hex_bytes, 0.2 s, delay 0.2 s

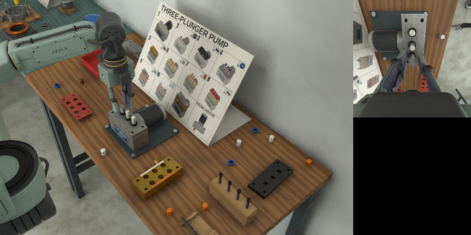R -168 711 809, 0 100 0, -78 0 -62, 29. Base. Camera 826, -1 69 72, 100 1 0

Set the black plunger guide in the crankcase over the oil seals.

9CB6D77FE8038009CD672800800800
